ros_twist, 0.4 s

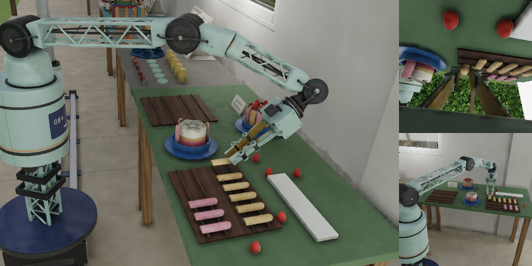R 905 -167 65, -65 -42 -63, 54 -84 1, 25. Base. Camera 1003 -1291 743, -17 86 -47, 97 23 7

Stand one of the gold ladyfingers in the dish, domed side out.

twist: {linear: {x: -0.048, y: 0.019, z: 0.082}, angular: {x: 0.00, y: -0.26, z: 0.12}}
gripper: {position: 0.023}
cmd_vel: {linear: {x: 0.000, y: 0.000}, angular: {z: 0.000}}
